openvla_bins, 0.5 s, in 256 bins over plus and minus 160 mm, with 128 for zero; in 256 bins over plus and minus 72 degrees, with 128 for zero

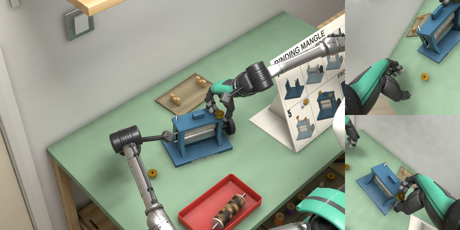R 136 -7 1453, -2 71 70, -66 -54 52, 36, tips 15 21 124, 24 72 125, 6 72 125, -10 40 66, -21 39 60. L -110 122 1395, -1 71 70, 14 69 -71, 56, tips 15 -11 124, 21 -82 126, 4 -82 125, -13 -83 121, -28 -85 109. Base. Camera 1967, 1 -71 -70

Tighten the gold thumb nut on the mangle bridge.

127 130 130 128 128 128 96 128 128 128 128 128 128 128 128 128 128 128 128 128 128 128 128 128 128 128 128 128 149 128 128 128 128 128 128 128 128 128 128 128 128 128 128 128 128 128 128
